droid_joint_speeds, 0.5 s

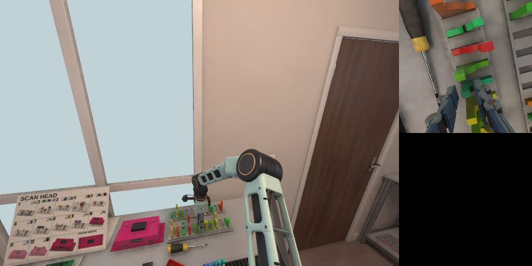R joints 25 50 37 93 -37 50 -63, 567 5 73, 0 0 -100, 100 0 0, 27. Torso joints 453. Base. Camera 12 117 757, 94 -18 -28, -19 -98 0

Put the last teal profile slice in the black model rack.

[0.00, 0.00, 0.00, 0.00, 0.00, 0.00, 0.00, 0.92, 0.000, 0.000, 0.000, 0.000]
